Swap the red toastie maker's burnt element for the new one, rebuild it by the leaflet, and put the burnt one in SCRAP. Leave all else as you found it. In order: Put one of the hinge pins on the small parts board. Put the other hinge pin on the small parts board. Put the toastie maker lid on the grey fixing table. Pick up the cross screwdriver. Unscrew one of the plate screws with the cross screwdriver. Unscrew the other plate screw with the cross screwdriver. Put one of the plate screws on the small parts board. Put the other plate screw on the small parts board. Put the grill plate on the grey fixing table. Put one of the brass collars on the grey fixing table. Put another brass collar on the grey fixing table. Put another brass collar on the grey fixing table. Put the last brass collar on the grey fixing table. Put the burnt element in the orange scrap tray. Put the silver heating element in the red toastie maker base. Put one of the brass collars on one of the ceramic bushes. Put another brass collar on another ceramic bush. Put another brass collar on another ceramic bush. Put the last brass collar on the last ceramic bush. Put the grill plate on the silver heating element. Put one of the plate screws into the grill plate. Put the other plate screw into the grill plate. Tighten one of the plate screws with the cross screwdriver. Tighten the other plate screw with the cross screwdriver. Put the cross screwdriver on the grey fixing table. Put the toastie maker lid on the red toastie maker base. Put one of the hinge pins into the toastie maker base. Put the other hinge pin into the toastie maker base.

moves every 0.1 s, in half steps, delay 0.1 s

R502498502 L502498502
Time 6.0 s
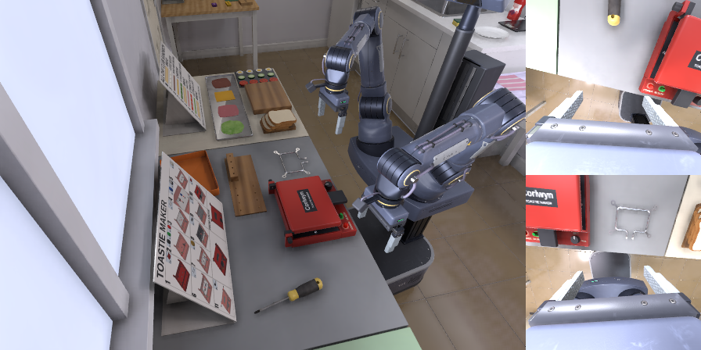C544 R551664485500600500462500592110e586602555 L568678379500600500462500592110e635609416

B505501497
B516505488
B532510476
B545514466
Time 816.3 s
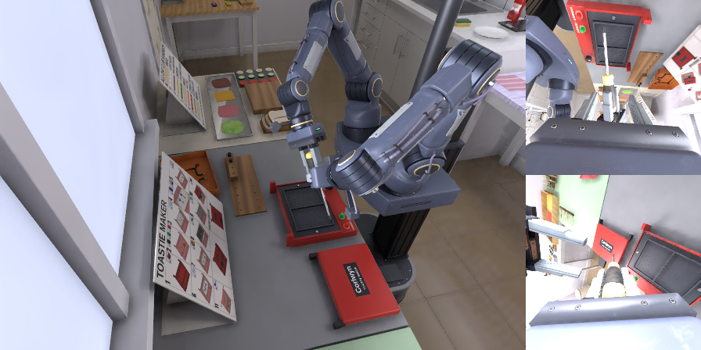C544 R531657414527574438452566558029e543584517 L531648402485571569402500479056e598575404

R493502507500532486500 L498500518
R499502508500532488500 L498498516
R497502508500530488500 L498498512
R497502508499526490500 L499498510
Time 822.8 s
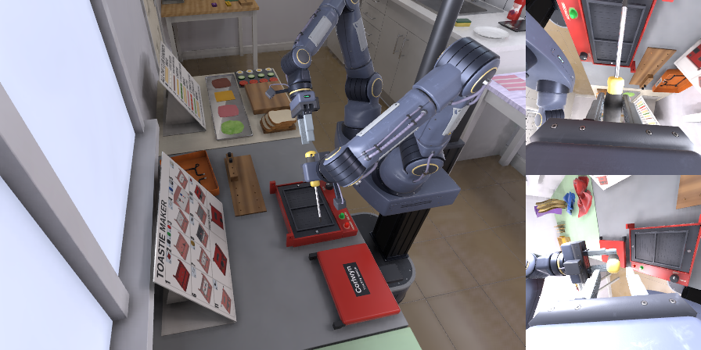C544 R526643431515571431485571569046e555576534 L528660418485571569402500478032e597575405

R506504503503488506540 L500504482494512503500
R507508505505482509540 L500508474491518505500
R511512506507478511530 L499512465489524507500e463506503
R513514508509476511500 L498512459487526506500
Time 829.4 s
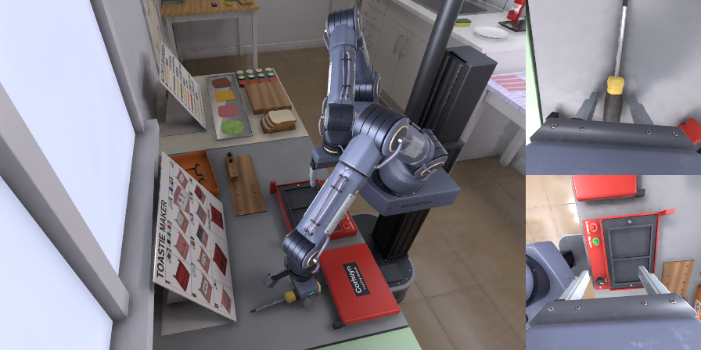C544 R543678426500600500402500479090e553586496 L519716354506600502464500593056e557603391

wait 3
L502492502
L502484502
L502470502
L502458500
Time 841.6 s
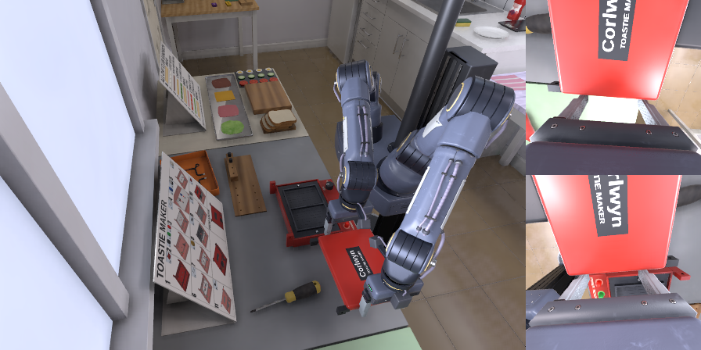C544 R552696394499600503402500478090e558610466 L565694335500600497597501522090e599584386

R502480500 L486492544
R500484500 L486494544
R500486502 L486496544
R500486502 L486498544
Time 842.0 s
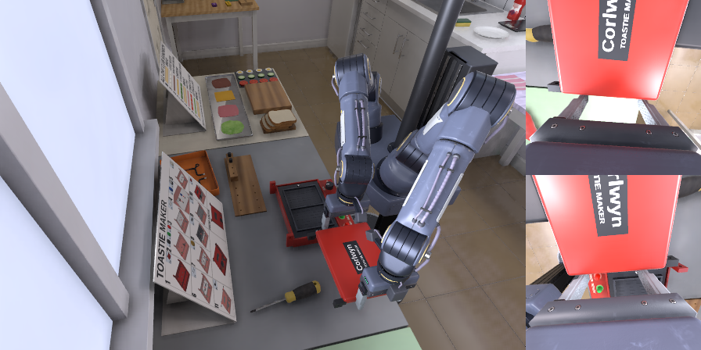C544 R550695397499600503402500478090e557607468 L564693339500600497598500522090e600583388

R500488502 L486498542
R500488502 L486498542
R499490504 L486500542
R499490504 L486500542
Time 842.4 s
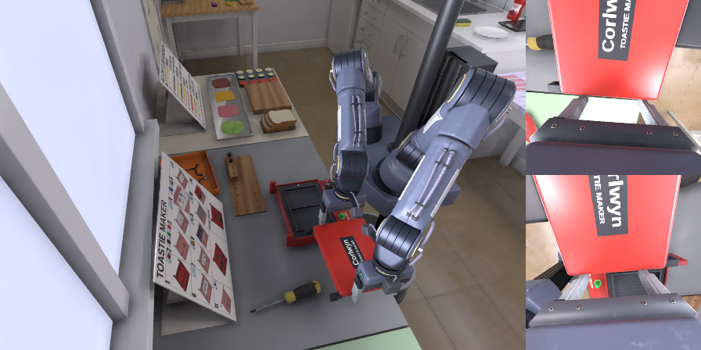C544 R549694401499600503402500478090e555604471 L562693343500600498598500522090e600582389

R499490504 L486498540
R499488504 L488498541
R499490504 L488498541
R497490504 L486498540
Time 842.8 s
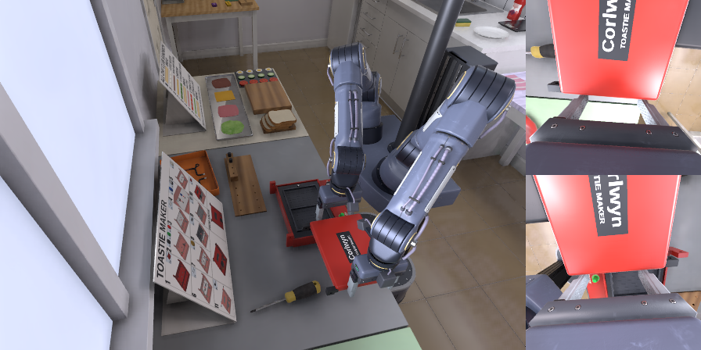C544 R547694405499600502402500478090e554602474 L560693347500600498598500522090e600581390

R497490504 L486498540
R499490504 L488498541
R499490504 L488498541
R499490504 L488498541
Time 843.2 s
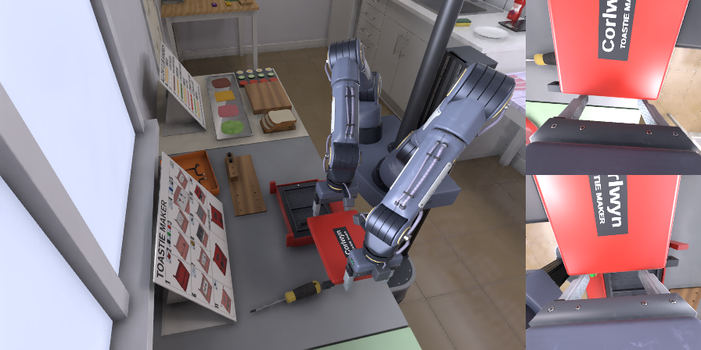C544 R545694409499600502402500478090e553600477 L558693351500600498598500522090e600581392

R497490504 L486498540
R497490504 L488498541
R497490504 L486498540
R499490504 L488498541
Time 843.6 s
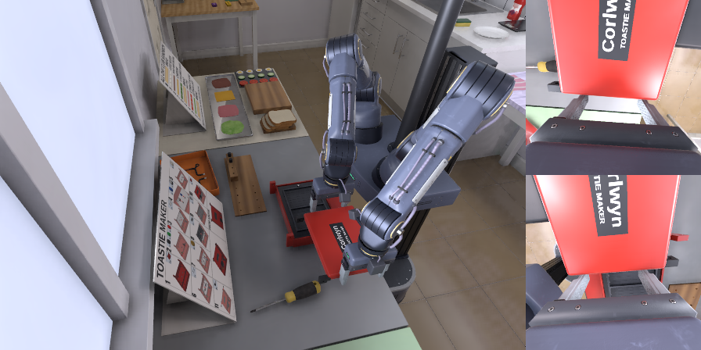C544 R543694413500600502402500478090e551598480 L556693355500600498598500522090e600580392

R499490504 L489498539
R499490504 L489498539
R497490504 L487498539
R497490504 L486498540
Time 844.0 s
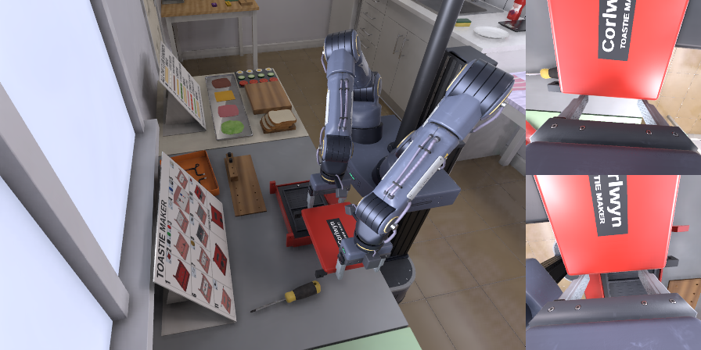C544 R541694417500600502402500479090e550596483 L555694359500600498598500522090e600580393

R497490504 L488498541
R499490504 L488498541
R499490504 L489498539
R500490502 L489496539
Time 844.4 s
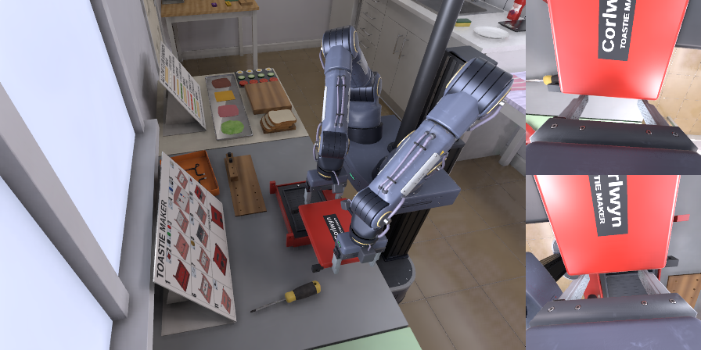C544 R540694421500600502402500479090e549594486 L553694363500600498598500522090e600580394

R498490502 L489496539
R497490504 L488498541
R497490504 L488498541506500501500
R499490504 L489498539
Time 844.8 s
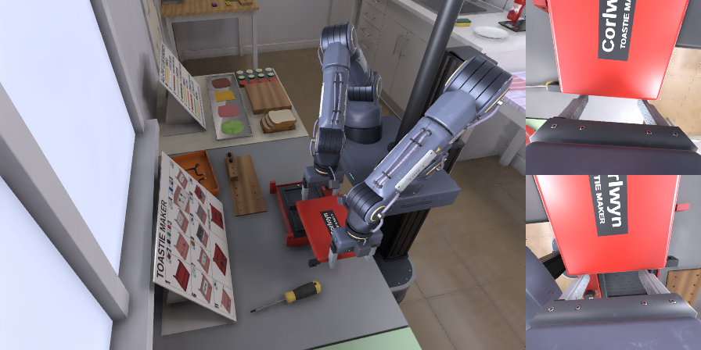C544 R538694425500600502402500478090e548593489 L551694367500600499598500522090e599579395

R497492504 L489498539
R497492504 L489498539
R497492504 L489498539
R499490504 L489496539
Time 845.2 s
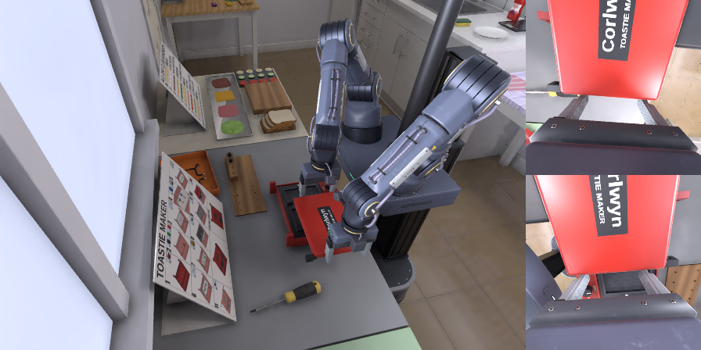C544 R536694429500600502402500478090e547592491 L549694370500600499598500522090e599579395

R497490504 L489496539
R497492504 L489496539
R497492504 L489498539
R497492504 L487498539
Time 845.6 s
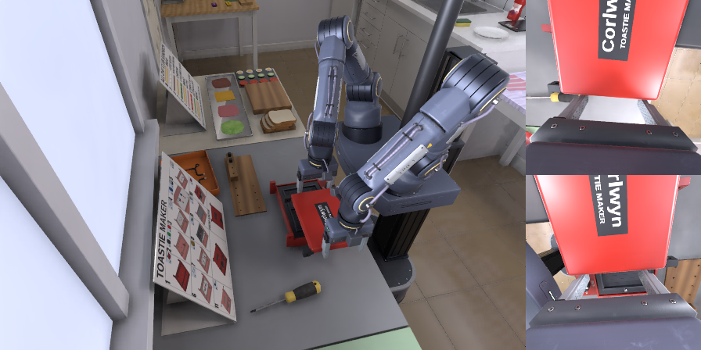C544 R534694433500600502402500478090e546590494 L548694374500600499598500522090e598579396

R497490504 L487498539
R497492504496500499500 L489496539
R497492504 L489496539
R497492504 L489496539
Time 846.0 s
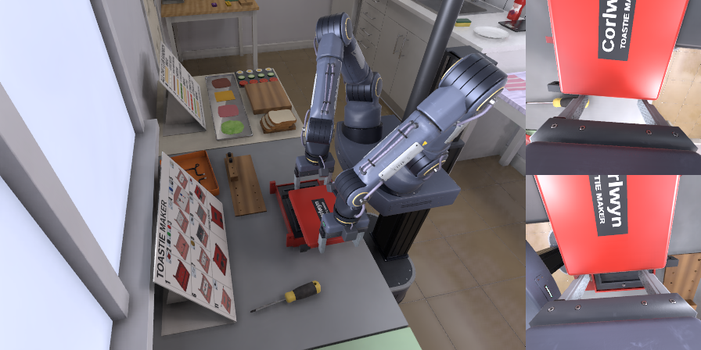C544 R533694437500600503402501478090e546589497 L546694378500600499598500522090e597579396

R497490504 L489496539
R497490504 L489496537
R497492504 L489498539
R497492504 L489498539
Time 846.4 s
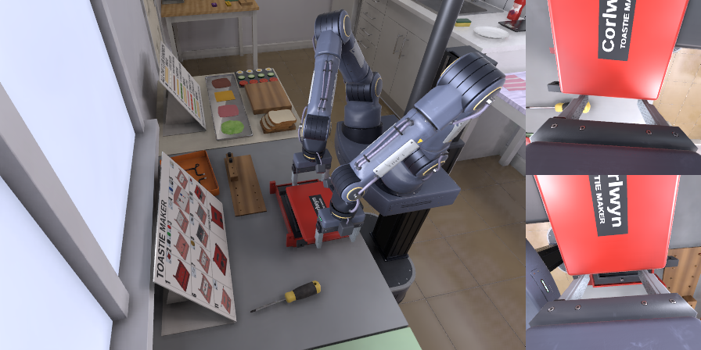C544 R531694441500600503402501478090e545588500 L544694382500600499598500522090e597579396

R497492504 L489496537
R497492504 L489496539
R497492504 L489496539
R497492504 L487496537
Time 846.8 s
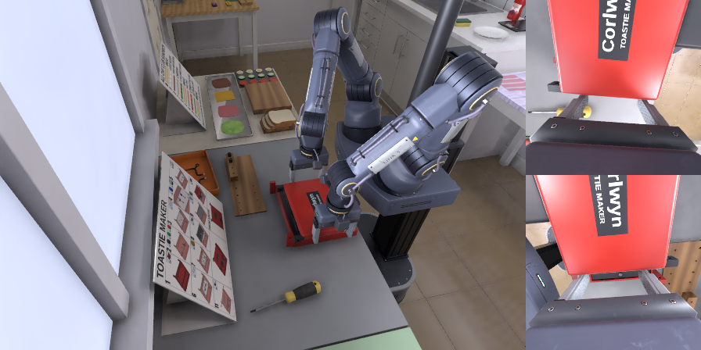C544 R529694445500600503402501478090e544587503 L542694386500600499598500522090e595579397

R498490502 L487496537
R497492504 L489496539
R497492504 L489496537504500503500
R497492504 L487496539
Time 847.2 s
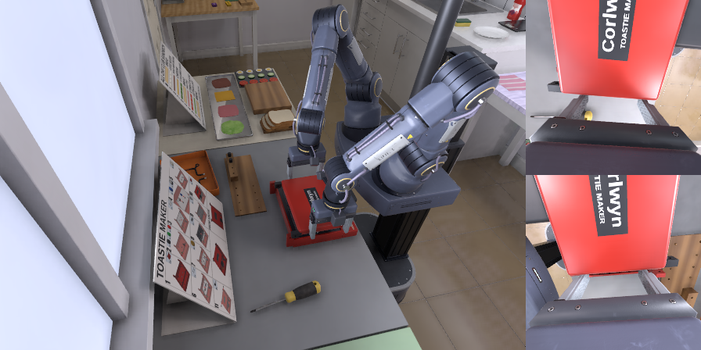C544 R527694449500600503402501478090e544586506 L541694390500600499598500522090e594579397

R497492504 L487496537
R497492504 L489496537
R498494502 L489496537
R495494503 L487498537
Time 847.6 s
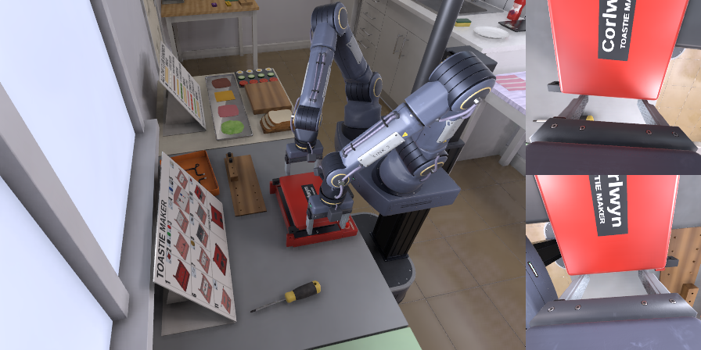C544 R526694452500600503402501479090e543586509 L539694394500600500598500522090e593579398

R495496503 L487500539
R498498502 L489502535
R501500496 L492504531
R504500488 L494504525
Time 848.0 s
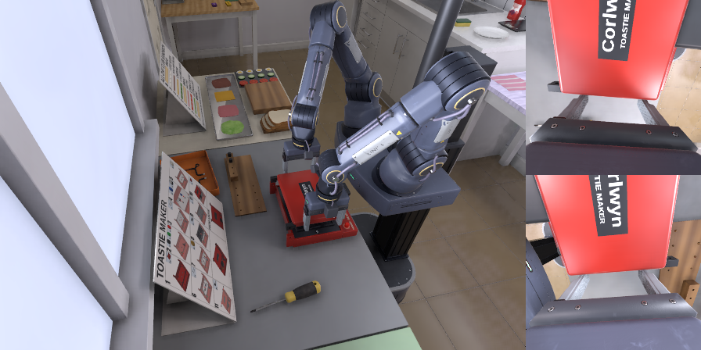C544 R524695456500600503402500478090e543585510 L537695397500600500598500522090e591579398

R506500483 L495504523
R507498479
L495498522
hold
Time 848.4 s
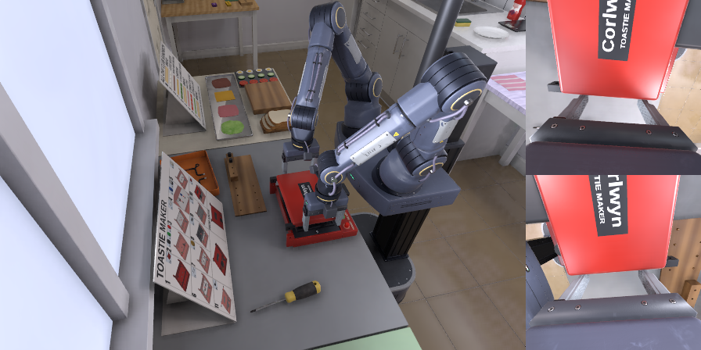C544 R524696456500600503402501478090e542586510 L537696398500600499598500522090e590579398

hold
R507492479
R507496477 L497498522
R507498477 L497502522
R507498477 L497504522
R507498477 L497502522
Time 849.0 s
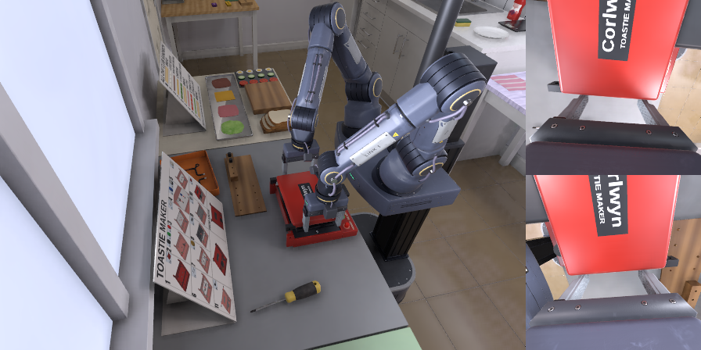C544 R524697456500600503402501478090e542586509 L537697398500600499598500522090e589580398

R507498477 L497502522
R507496477494500499500
R507494477 L497498522
hold
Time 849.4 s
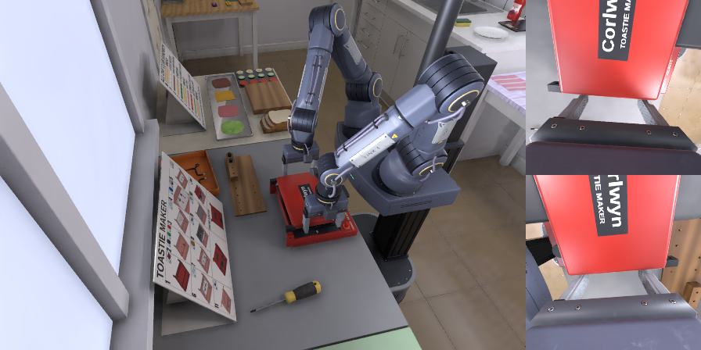C544 R524698456500600504402501478090e542587509 L537698397501600499597500522090e588580398

hold
L495496522
R508492475
L495496520
R508492475 L497496520
R507494477 L497498522
